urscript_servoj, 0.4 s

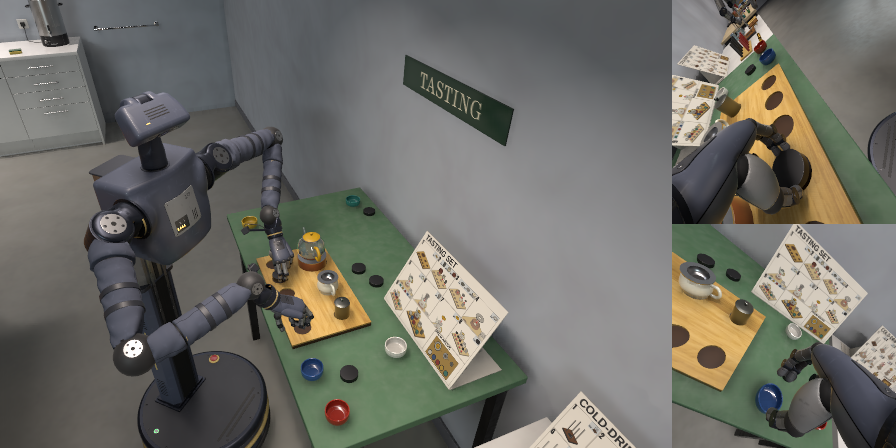R joints 56 40 -69 113 48 -64 30, 502 -66 174, 0 0 -100, 77 64 0, 44, tips 15 17 124, 24 76 125, 6 76 125, -10 40 66, -21 39 59. L joints 40 84 -101 133 -2 -26 58, 273 252 47, 0 0 -100, -76 65 0, 48, tips 15 -15 124, 23 -78 125, 6 -79 125, -10 -43 56, -22 -42 51. Torso joints 781. Base. Camera 994 -901 1186, -32 76 -56, 92 39 0
servoj([0.9756, 0.6955, -1.2118, 1.9705, 0.8371, -1.1216, 0.5183]) # right
rq_move(138) # right
set_thumb([0.015, 0.017, 0.124]) # right
set_index([0.024, 0.076, 0.125]) # right
set_middle([0.006, 0.076, 0.125]) # right
set_ring([-0.010, 0.040, 0.066]) # right
set_little([-0.021, 0.039, 0.059]) # right
servoj([0.6903, 1.4650, -1.7574, 2.3158, -0.0400, -0.4468, 1.0210]) # left
rq_move(127) # left
set_thumb([0.015, -0.015, 0.124]) # left
set_index([0.023, -0.078, 0.125]) # left
set_middle([0.006, -0.079, 0.125]) # left
set_ring([-0.010, -0.043, 0.056]) # left
set_little([-0.022, -0.042, 0.051]) # left
set_torso([0.781])
set_base([0.000, 0.000, 0.0000])

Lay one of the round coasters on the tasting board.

servoj([0.6734, 1.4463, -1.7539, 2.2912, -0.0723, -0.4423, 1.0473]) # left
rq_move(166) # left
set_thumb([0.016, -0.035, 0.121]) # left
set_index([0.022, -0.070, 0.124]) # left
set_middle([0.006, -0.067, 0.123]) # left
set_ring([-0.010, -0.042, 0.056]) # left
set_little([-0.021, -0.042, 0.051]) # left
set_base([0.000, 0.000, 0.0001])
